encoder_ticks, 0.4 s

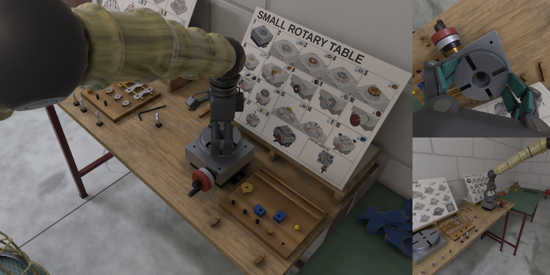R joints 144 49 10 98 -57 -57 63, 710 -541 978, 0 1 -100, 76 65 1, 96. Torso joints 655. Base. Camera 181 -946 1650, 53 45 -71, 65 -76 0
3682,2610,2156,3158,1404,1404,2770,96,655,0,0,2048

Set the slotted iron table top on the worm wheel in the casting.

3675,2607,2155,3157,1403,1412,2770,87,655,0,0,2048
